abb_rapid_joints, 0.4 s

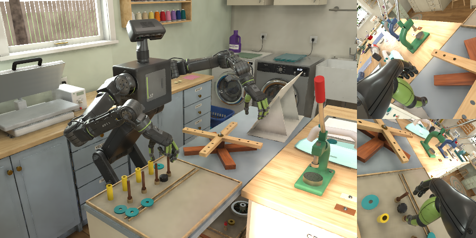R joints 21 66 2 104 84 -82 -18, 445 -400 104, 0 0 -100, 84 55 0, 55, tips 15 9 125, 24 78 125, 6 81 126, -10 41 66, -21 39 60. L joints 103 31 -96 85 78 -61 39, 601 91 154, 0 0 -100, -94 35 0, 65, tips 15 -7 125, 21 -86 125, 4 -86 126, -12 -87 122, -27 -89 109. Torso joints 403. Base. Camera 1088 -1209 663, -54 76 -36, 82 57 -2
T_ROB_R: MoveAbsJ [20.7,66.4,2.3,103.8,84.0,-82.4,-17.7], vmax, fine, tool0;
T_ROB_R: g_MoveTo 55.1;
T_ROB_R: Set_thumb [15.2,9.1,124.6];
T_ROB_R: Set_index [23.8,77.8,125.4];
T_ROB_R: Set_middle [6.1,80.7,125.5];
T_ROB_R: Set_ring [-10.2,40.6,66.4];
T_ROB_R: Set_little [-21.4,39.4,59.7];
T_ROB_L: MoveAbsJ [102.6,31.2,-96.1,85.2,78.3,-61.0,38.9], vmax, fine, tool0;
T_ROB_L: g_MoveTo 64.6;
T_ROB_L: Set_thumb [15.2,-6.7,124.6];
T_ROB_L: Set_index [21.2,-86.4,125.5];
T_ROB_L: Set_middle [4.1,-86.2,125.5];
T_ROB_L: Set_ring [-12.4,-86.6,121.6];
T_ROB_L: Set_little [-27.4,-89.1,109.2];
Set_torso [402.7];
Set_base [0.0,0.0,0.0];

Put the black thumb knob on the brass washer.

T_ROB_R: MoveAbsJ [18.8,65.9,2.9,103.9,83.3,-81.3,-18.3], vmax, fine, tool0;
T_ROB_R: g_MoveTo 46.2;
T_ROB_R: Set_thumb [15.2,15.9,124.6];
T_ROB_R: Set_index [23.8,76.1,125.3];
T_ROB_R: Set_middle [6.1,77.7,125.5];
T_ROB_R: Set_little [-20.8,39.5,59.0];
T_ROB_L: g_MoveTo 64.9;
T_ROB_L: Set_thumb [15.3,-6.2,124.7];
T_ROB_L: Set_index [21.2,-86.9,125.6];
T_ROB_L: Set_middle [4.2,-86.8,124.9];
T_ROB_L: Set_ring [-12.4,-86.8,121.6];
T_ROB_L: Set_little [-28.0,-89.6,108.9];
